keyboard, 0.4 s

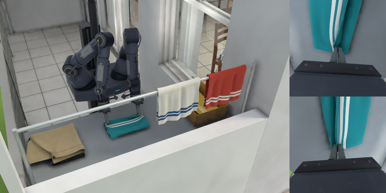R -251 1303 1452, 15 93 -33, 40 -36 -84, 4. L -44 1302 1535, 16 93 -32, -41 36 84, 3. Base. Camera 2143, 0 60 80, 100 0 0

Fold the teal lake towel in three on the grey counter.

R> a1 f1 w2 i1 x2 L> w4 i1 x1
